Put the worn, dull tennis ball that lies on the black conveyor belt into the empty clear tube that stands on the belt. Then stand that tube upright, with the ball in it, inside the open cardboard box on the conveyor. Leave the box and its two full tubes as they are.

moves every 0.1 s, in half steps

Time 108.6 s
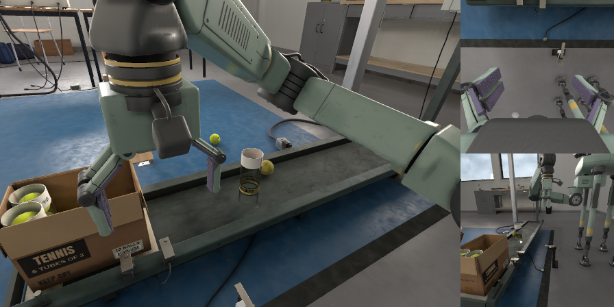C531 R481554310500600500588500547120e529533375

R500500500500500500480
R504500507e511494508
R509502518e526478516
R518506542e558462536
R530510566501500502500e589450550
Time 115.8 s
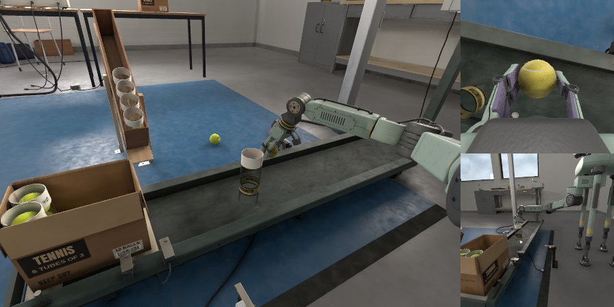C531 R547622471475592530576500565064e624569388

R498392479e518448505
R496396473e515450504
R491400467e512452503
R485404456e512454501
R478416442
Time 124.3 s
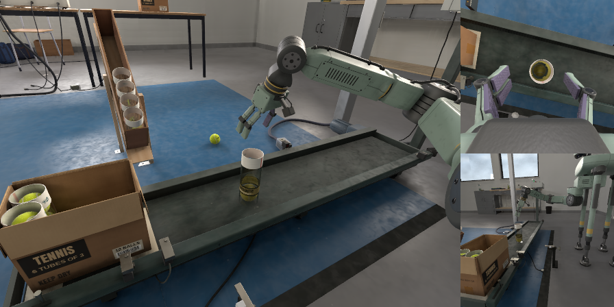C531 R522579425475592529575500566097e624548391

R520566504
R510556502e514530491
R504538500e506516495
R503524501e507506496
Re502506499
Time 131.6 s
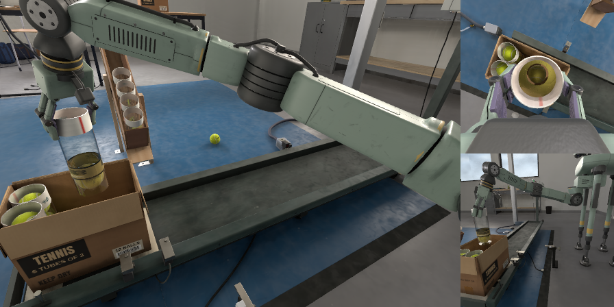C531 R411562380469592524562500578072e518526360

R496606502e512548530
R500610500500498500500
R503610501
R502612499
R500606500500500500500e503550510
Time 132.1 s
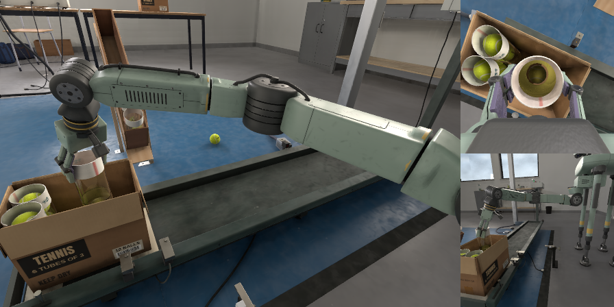C531 R411592380469592524562500579072e520541367

R500592500e503538505
R500578500
R500558500
R500538500
R500524500
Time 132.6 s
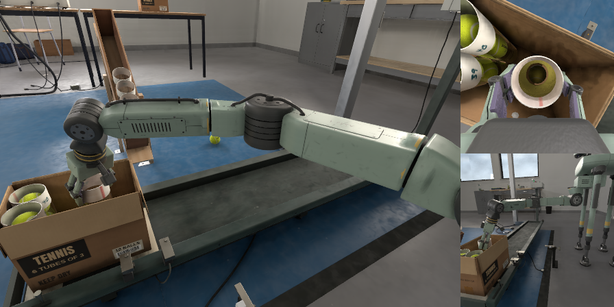C531 R411608380469592524562500579072e520550367

R500518500
R500508500
hold
hold
R500500500
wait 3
R500500500500500500521
hold
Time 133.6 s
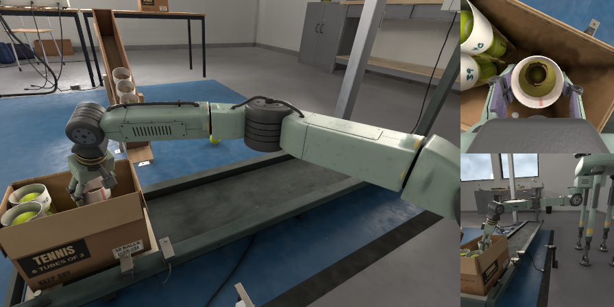C531 R411610380469592524562500579074e521551367

hold
hold
hold
hold
R500496500
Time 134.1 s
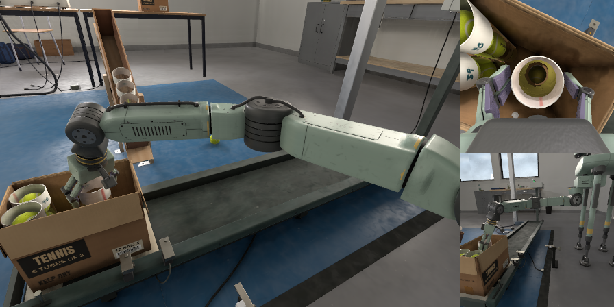C531 R411610380469592524562500579094e521551367

R500488500
R500472500
R501450502
R500426500
R501410497
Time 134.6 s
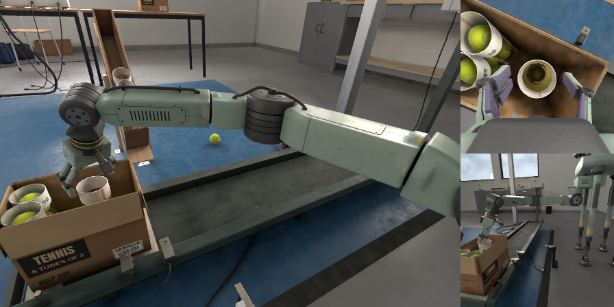C531 R411597380469592524562500579094e521547368

R505402493e499448498
R514410489e509446505
R522418485
R521436483
R519452484
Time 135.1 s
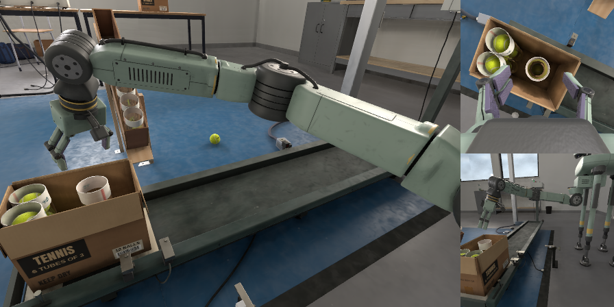C531 R415576377469592524561500579094e523535369

R514470489
R508484494
hold
hold
hold
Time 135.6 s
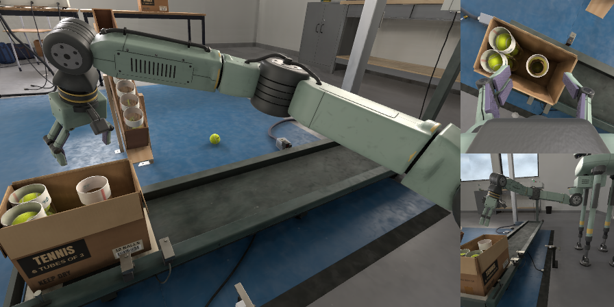C531 R417573376469592524562500579094e525533370

hold
hold
hold
hold
hold
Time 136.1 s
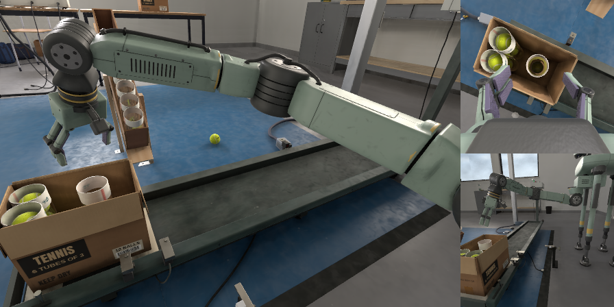C531 R417573376469592524562500579094e524533370

done
